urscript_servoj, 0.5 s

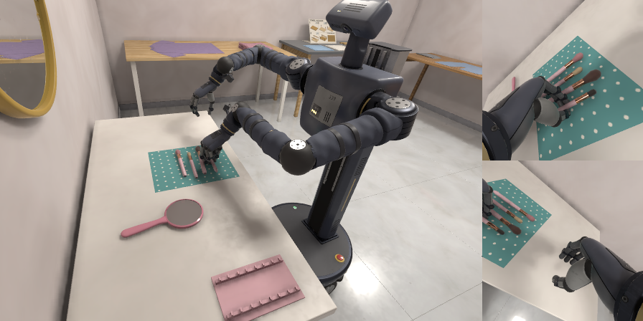R joints 54 91 -54 127 67 -60 46, 453 -367 900, 1 5 -100, 100 -4 0, 39, tips 15 20 125, 21 74 125, 4 74 126, -12 75 122, -27 77 109. L joints 77 1 -90 92 40 -88 87, 509 -124 817, 0 0 -100, -100 7 0, 7, tips 15 -33 124, 24 -55 126, 7 -56 125, -10 -43 56, -22 -42 51. Torso joints 590. Base. Camera 799 629 1382, -40 -72 -57, -89 44 8
servoj([0.9497, 1.5906, -0.9436, 2.2185, 1.1750, -1.0468, 0.7976]) # right
rq_move(150) # right
set_thumb([0.015, 0.020, 0.125]) # right
set_index([0.021, 0.074, 0.125]) # right
set_middle([0.004, 0.074, 0.126]) # right
set_ring([-0.012, 0.075, 0.122]) # right
set_little([-0.027, 0.077, 0.109]) # right
servoj([1.3412, 0.0106, -1.5683, 1.5982, 0.6960, -1.5423, 1.5200]) # left
rq_move(236) # left
set_thumb([0.015, -0.033, 0.124]) # left
set_index([0.024, -0.055, 0.126]) # left
set_middle([0.007, -0.056, 0.125]) # left
set_ring([-0.010, -0.043, 0.056]) # left
set_little([-0.022, -0.042, 0.051]) # left
set_torso([0.590])
set_base([0.000, 0.000, 0.0000])

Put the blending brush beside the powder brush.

servoj([0.9493, 1.5914, -0.9439, 2.2183, 1.1757, -1.0455, 0.7972]) # right
set_thumb([0.015, 0.020, 0.124]) # right
set_ring([-0.012, 0.074, 0.122]) # right
servoj([1.3400, 0.0138, -1.5688, 1.6011, 0.6939, -1.5401, 1.5206]) # left
rq_move(220) # left
set_thumb([0.015, -0.031, 0.124]) # left
set_index([0.024, -0.057, 0.126]) # left
set_middle([0.007, -0.059, 0.125]) # left
set_ring([-0.010, -0.042, 0.056]) # left
set_little([-0.021, -0.041, 0.052]) # left
set_base([0.000, 0.000, -0.0005])
